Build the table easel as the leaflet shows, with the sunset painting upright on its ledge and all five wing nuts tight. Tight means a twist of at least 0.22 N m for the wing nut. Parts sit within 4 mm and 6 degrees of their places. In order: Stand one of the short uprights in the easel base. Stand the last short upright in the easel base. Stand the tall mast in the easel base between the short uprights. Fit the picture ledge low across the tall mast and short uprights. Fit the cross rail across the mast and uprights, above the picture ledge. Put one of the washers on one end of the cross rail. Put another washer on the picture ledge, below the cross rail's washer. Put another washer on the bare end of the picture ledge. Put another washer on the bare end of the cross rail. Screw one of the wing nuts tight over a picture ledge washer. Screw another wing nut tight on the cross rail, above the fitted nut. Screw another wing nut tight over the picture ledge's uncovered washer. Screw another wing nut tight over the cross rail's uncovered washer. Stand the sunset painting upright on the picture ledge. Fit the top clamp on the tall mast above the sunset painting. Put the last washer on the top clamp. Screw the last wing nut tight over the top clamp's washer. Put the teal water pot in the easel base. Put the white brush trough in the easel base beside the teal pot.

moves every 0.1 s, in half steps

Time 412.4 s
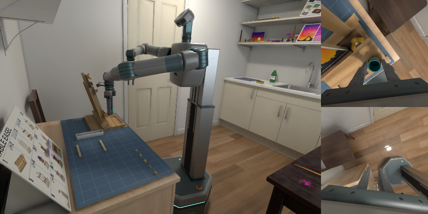C518 R438581652500600500600500504030e466500731 L411620575500600500498500600055e458531506

L502428499
L502404492
L503378484
L501358471e501416469
Re498502499 L499346456e505408462
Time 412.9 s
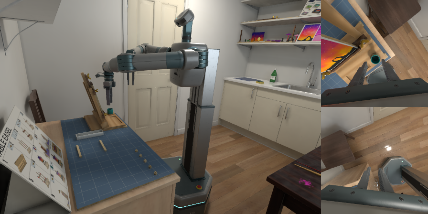C518 R438581653500600500600500504030e466500731 L411600573500600500498500600055e457519502

L498346439500500500503e510406455
L498350424
L495354413
L495362400
L493370391499500498500
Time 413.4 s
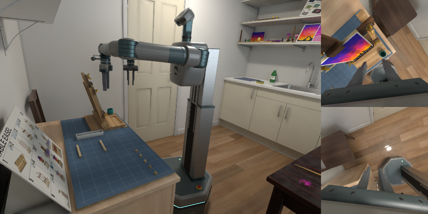C518 R438581652500600500600500503030e466500731 L409570558499600501498499600058e461501489

L493376385e537436440
L493382379e541438441
L490388374e542442444
L490394367e542450446
L490402363e540458450
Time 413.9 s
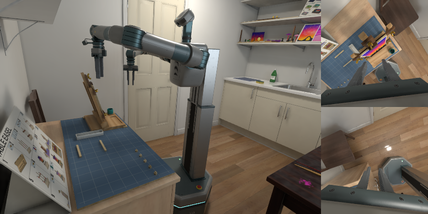C518 R438580652500600500600500504030e466501732 L407546534500600500498500600058e470488476

L489410357500498500500e540464452
L487418352500494500500e538470457
L486428347500490500500e534474462
L485440343498484499500e533478468
L484456340498478499500
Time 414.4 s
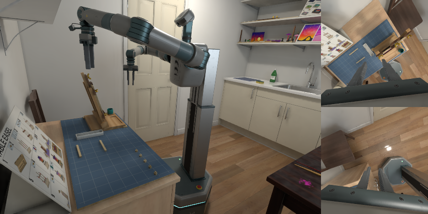C518 R438581652500600500600500504030e466501732 L404530504500600501494499600058e478481466

L483478338498470501500
L480508347498464501500
L481542364498460501500
L481580398498458499500
L481616432498456499500e493558488
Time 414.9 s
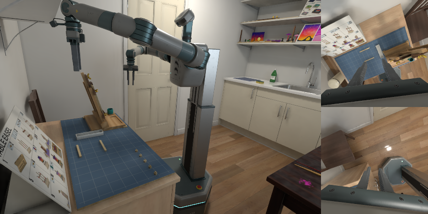C518 R438580652500600500600500504030e466501732 L399532474501600501470499595058e481485461

L483642468498460501500e491570487
L486656498498468501500e493574489
L491660522498476501500
L495660538
L496660549499492502500
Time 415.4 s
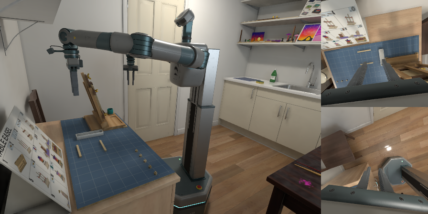C518 R438580652500600500600500504030e467501732 L396563473501600499450501586058e480499459

L498658556e481588513
L499656558e482584519
L501656557e477582527
L501650551e481582530
L502640540e482576530
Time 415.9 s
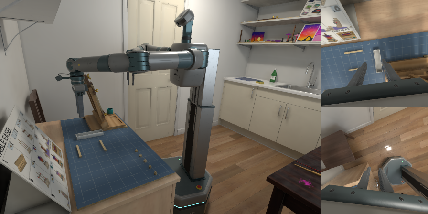C518 R438581652500600500600500503030e467501732 L395596485501600499449501586058e476516462

L502614528
L504584516
L503550505
L502524499
L502508499
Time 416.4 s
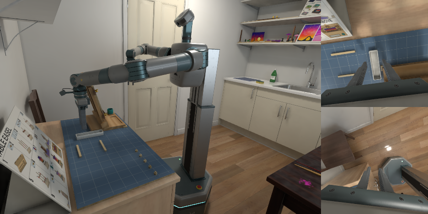C518 R438581652500600500600500504030e467501732 L395613488500600500449501586058e475526465

hold
hold
L504512499
L506530500502500501500
L508552500
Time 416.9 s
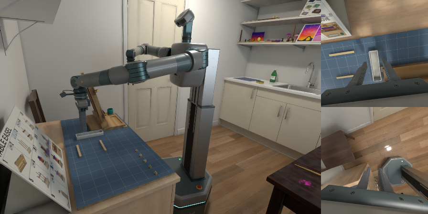C518 R438581653500600500600500503030e467501732 L395616488500600500449500586058e475527465

L508562500
L506558500
L504546499499500502500
L502530499
L502518499
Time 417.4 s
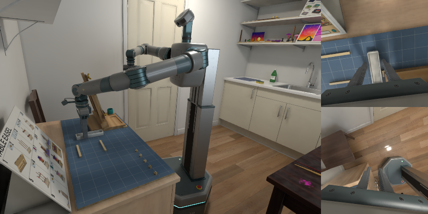C518 R438581652500600500600500504030e467501732 L396626488500600500449500586058e475534467

L502510499
hold
hold
hold
L502498499500500500460
L502498499500500500460
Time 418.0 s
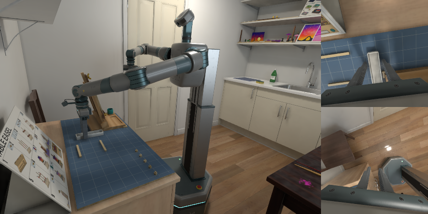C518 R438581652500600500600500503030e467501732 L396627488500600500449500586047e475535468

L502498499500500500460
L502498499500500500490
L502498501500500500490
L502498501500500500490
hold
L504498499
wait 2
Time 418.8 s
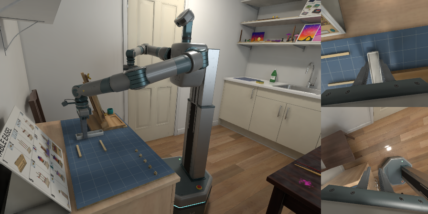C518 R438581652500600500600500504030e467501732 L396627488500600500449500586039e475535468

hold
L502498499
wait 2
L502482499
L507468498500498500500
L529460488500482500500e518472468
L558462474500464500500
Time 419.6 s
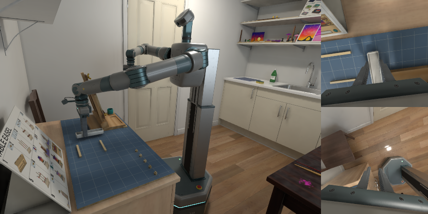C518 R438581652500600500600500504030e467501732 L397624488500600500447500585039e476532466

L599462463502442501500
L629458460502428499500
L650456475502414499500e601468395
L653454499501406498500
L640460534501400496500
